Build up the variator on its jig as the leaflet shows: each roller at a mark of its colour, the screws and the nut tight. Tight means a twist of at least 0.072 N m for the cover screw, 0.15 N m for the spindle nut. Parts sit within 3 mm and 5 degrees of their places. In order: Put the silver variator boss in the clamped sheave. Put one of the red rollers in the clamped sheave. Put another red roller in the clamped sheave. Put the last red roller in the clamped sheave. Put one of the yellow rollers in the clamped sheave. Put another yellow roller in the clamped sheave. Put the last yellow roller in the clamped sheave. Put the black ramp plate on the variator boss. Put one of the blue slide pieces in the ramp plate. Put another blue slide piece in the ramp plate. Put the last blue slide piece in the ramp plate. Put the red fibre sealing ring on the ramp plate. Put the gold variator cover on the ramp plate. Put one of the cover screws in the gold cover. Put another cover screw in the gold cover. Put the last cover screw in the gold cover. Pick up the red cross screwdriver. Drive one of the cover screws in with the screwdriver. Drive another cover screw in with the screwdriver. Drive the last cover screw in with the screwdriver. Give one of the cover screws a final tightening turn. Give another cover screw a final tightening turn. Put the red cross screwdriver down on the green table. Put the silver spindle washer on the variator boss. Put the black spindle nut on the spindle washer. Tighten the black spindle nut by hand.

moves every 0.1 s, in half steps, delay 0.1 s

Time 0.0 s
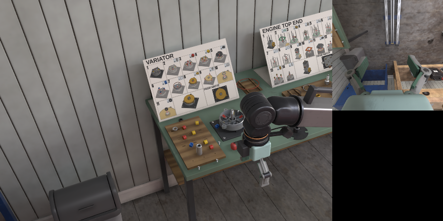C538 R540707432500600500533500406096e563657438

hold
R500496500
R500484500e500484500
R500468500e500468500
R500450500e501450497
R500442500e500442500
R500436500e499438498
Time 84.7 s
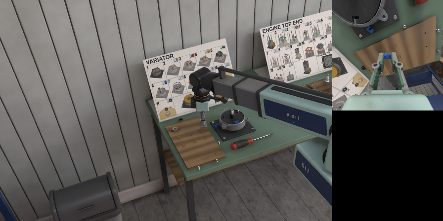C538 R513762560499600500501500400017e528700541

R617480599501414497500
R622486590501416497500
R625496566502424499500
R621506539502434499500
R596514500500452500500
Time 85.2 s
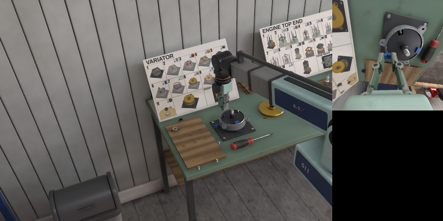C538 R537758581500600500558500419017e549697559

R561516475501468497500
R528514471
hold
R502504495500498500500
hold
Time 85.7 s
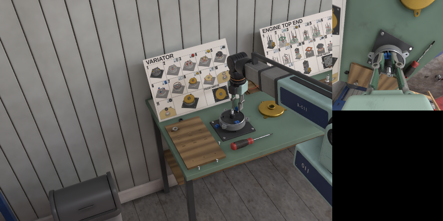C538 R551761579500600500576500435017e560699556

R499500498
hold
R500502500
R500506500
R500510500
R500512500
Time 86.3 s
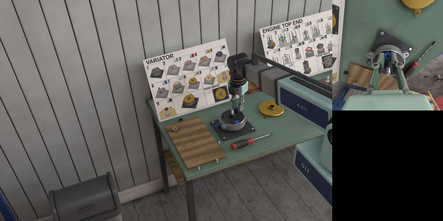C538 R551762578500600500576500435017e560700556

R501512502
R501510502
R501510502
R501510502
hold
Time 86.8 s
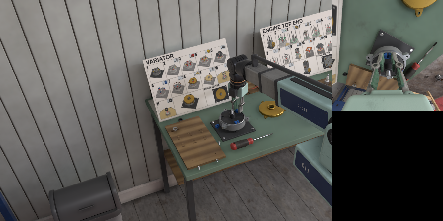C538 R551764579500600500576500435017e560702556

R500506500
hold
hold
hold
R500500500498500501515
R500500500498500501506
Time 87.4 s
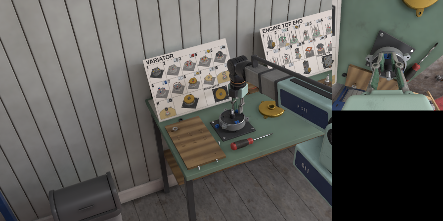C538 R551765579500600500576500435017e560703556

hold
hold
hold
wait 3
R502490499
R499476503502500499500
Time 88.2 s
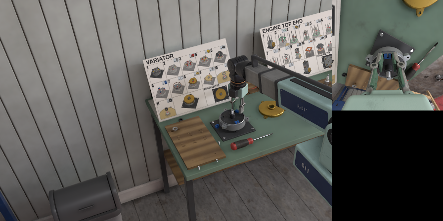C538 R551765579500600499576500435024e560702556

R491452513505504496500
R473436522506508490500
R436438506512516483500
R404456480517522476500
R382492450522528472500
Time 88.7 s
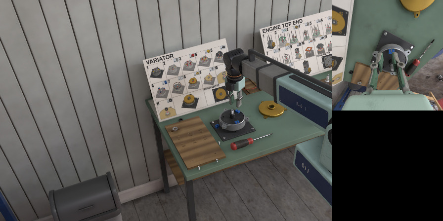C538 R547756581504600503573499432024e555695557

R382526435525528468500
R398562432525528470500
R419584439525524474500
R451588459520518481500
R479578479513512489500
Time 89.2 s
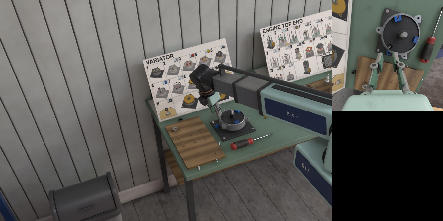C538 R524761569527595517558498418024e524702540

R497552495506506495500
hold
hold
hold
hold
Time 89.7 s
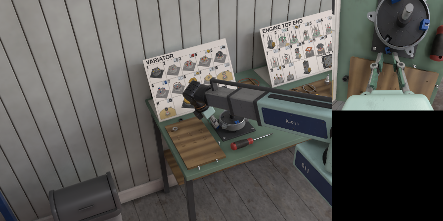C538 R522772566533592521553500415024e519713536

R502502499
R503506501
R503512501
R504514503500498500500
R504514503
R505514502
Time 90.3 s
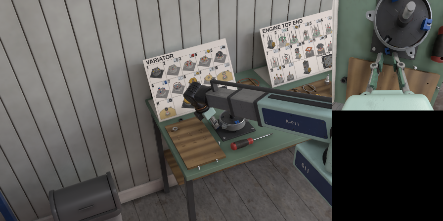C538 R522774567533592521554500416024e520714537

R504514503500498500500
R504514503
R504512505
R504512503
R504508503
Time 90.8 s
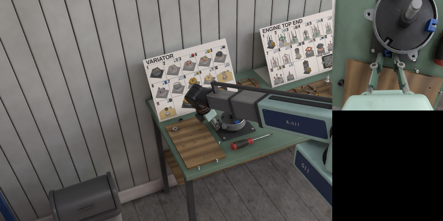C538 R523777567533592521555500416024e521716537

hold
hold
hold
R499500498500500500483
hold
hold
